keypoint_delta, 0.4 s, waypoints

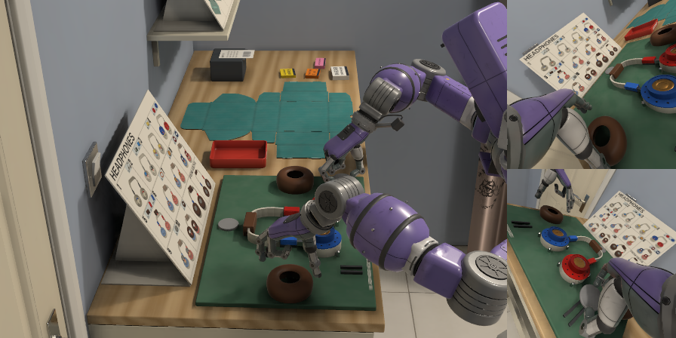R 186 922 1598, 0 100 0, -94 0 -35, 26, tips 16 19 106, 17 76 108, 6 45 64, -10 42 57. L 48 908 1251, -3 100 1, 85 3 -52, 96, tips 15 12 123, 23 -104 125, 7 -106 125, -10 -41 66. Base. Camera 988, -1 48 87, 100 3 0

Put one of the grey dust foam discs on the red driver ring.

R467494453483501492512500503t500503499i500496499m500500500r500500500 L500500500t500501501i500498500m500500500r500500500 B500500500
